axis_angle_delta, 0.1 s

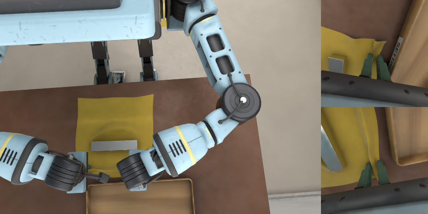R 541 -85 13, 1 0 -100, 100 0 1, 15. L 544 88 13, 1 0 -100, 100 -1 1, 12. Base. Camera 527 155 893, -20 1 -98, 5 100 0

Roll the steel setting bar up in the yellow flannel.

right position: 0.1 0.0 -0.3; rotation: 0.05 1.00 -0.02 0.6; gripper: 0.8
left position: 0.1 0.1 -0.4; gripper: 0.6
base: 0.0 0.0 0.0
